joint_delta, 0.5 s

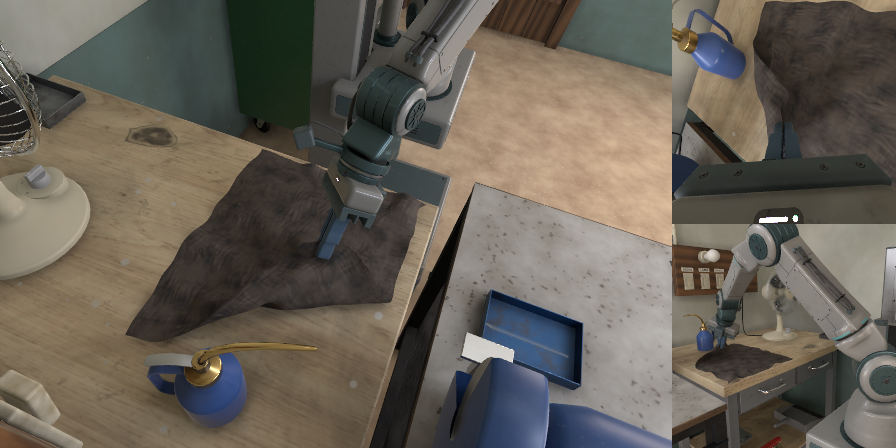R joints 58 36 -41 95 30 27 41, 57 -644 72, -14 -51 -85, -51 77 -38, 2. Torso joints 330. Camera 162 -979 590, -16 59 -79, 93 37 8

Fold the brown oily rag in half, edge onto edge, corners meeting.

R374393376669495508635499
